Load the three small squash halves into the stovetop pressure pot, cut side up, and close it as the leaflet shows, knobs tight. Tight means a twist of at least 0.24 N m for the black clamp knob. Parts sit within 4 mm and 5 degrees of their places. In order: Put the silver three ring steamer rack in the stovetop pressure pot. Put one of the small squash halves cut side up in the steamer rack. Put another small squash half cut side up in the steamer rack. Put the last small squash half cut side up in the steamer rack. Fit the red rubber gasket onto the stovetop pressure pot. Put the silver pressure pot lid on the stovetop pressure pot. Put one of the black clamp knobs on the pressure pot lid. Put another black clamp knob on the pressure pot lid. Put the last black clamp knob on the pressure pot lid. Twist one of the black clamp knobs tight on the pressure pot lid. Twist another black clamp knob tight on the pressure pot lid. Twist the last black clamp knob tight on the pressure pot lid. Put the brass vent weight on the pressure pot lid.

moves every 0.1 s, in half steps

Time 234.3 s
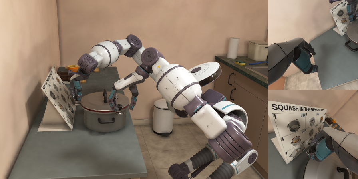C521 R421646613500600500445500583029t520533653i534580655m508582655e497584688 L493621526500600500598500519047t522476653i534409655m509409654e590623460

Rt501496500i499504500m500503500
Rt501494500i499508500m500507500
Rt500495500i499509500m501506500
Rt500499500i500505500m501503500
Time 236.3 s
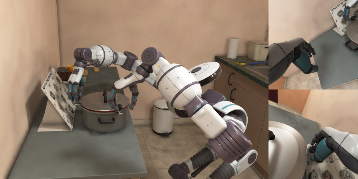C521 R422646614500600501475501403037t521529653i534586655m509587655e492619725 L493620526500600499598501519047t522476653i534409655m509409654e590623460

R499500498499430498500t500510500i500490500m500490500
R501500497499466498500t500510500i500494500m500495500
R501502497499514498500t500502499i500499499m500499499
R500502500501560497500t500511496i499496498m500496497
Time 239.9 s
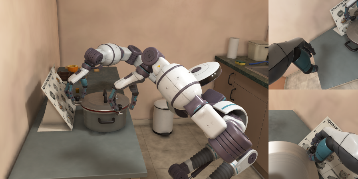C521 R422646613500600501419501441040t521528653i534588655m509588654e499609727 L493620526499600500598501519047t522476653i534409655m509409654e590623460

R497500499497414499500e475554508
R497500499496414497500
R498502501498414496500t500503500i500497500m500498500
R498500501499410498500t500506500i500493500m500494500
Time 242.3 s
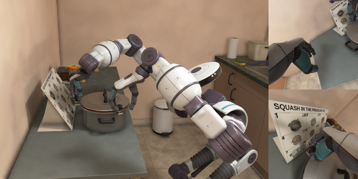C521 R421646613500600499441501581028t520533653i534580655m509582654e498583689 L493621526500600500598500519047t522476653i534409655m509409654e590623460

Ri500501500m500500499
Rt501497500i500503500m500502500
Rt501495500i500507500m500505500
Ri499508499m500506500
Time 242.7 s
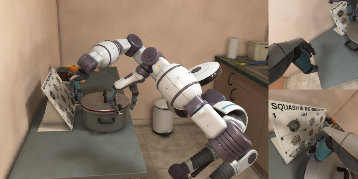C521 R422646613500600500445500584034t520530653i534584655m509585654e498583687 L493620526500600500598500519047t522476653i534409655m509409654e590623460

Rt501498500i499505500m500503500
R500500500500492500500i500501500
R500500500500458500500
R501500502500422500500i500499500
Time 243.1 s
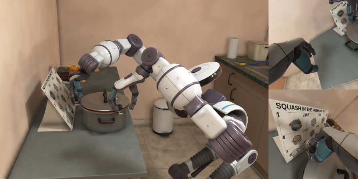C521 R422646613501600500435500576040t521528653i534588655m509588654e498583691 L493621525500600500598500519047t522476653i534409655m509409654e590623460

R502498504498402501500
R502498504497396499500
R499500503497396499500
R498500501497398499500e503580603
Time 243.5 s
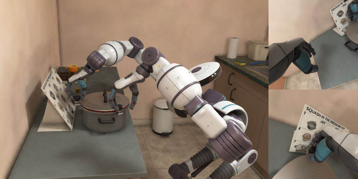C521 R422646613501600501401501513040t521528653i534588654m509588654e500592713 L493620526499600500598501519047t522476653i534409655m509409654e590623460

R500500500496402500500
R501500502496406500500
R501498502496408500500
R499498503496412500500
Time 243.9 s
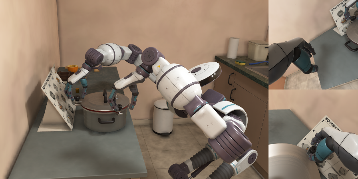C521 R422646613500600502415501447040t521528653i534588654m509588654e499607726 L493620526500600500598501519047t522476653i534409655m509409654e590623460

R498500501497414499500
R497502499497414499500e471550499
R497502499496414497500t500501500i500499500m500499500
R498502501498412496500t500505500i500495500m500496500
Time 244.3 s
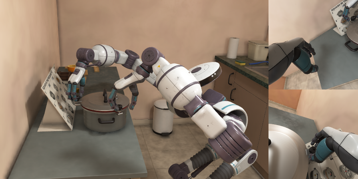C521 R422646613499600501463501407039t521528653i534588654m509588654e494617727 L493620526500600500598501519047t522476653i534409655m509409654e590623460

R500500500499410498500t500508500i500492500m500492500
R500502500499436498500t500511500i500490500m500490500
R499502498499476498500t500499500i500496500m500496500
R500502500499526498500t500506498i500500499m500501499
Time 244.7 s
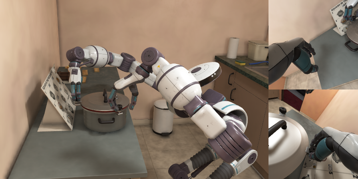C521 R422646613499600500505500400028t522532654i534580655m509581655e488620720 L493621526500600500598500519047t522476653i534409655m509409654e590623460

R500502500501566497500t501515495i499497498m500497497e529490537
R500500500499586498500t502524493i499493497m500494496
R502498499498588501500m500492497
R501496497499586503500t503522494i499490497m499491497
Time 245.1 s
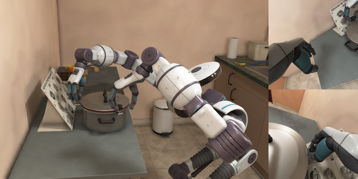C521 R422647614501600500453501412026t521535652i534580654m509581653e495616728 L493620526500600500598500519047t522476653i534409655m509409654e590623460

R501496497501586502500e529456504
R501496497501586502500
R501496497501586502500
R501496497501588502500
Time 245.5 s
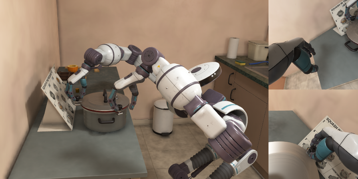C521 R422647614501600500414501449025t521535652i534580654m508580653e500606726 L493620526500600500598500519047t522476653i534409655m509409654e590623460

R501496497501592502500e505430440
R500498496503598501500
R498498496504602503500
R499498498504604503500e484444392
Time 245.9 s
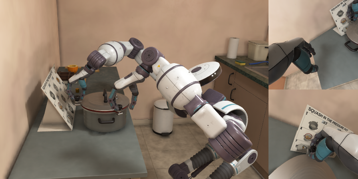C521 R422647614501600499403501524025t520535652i534580654m508580653e501591711 L493620526500600499598500519047t522476653i534409655m509409654e590623460

R499498498503604501500t502511498i499495499m500496499e469472395
R497498499504604498500t500499500i500499500m500499500
R499496498504580498500i500501500m500501500
R501498497504540500500e489492450
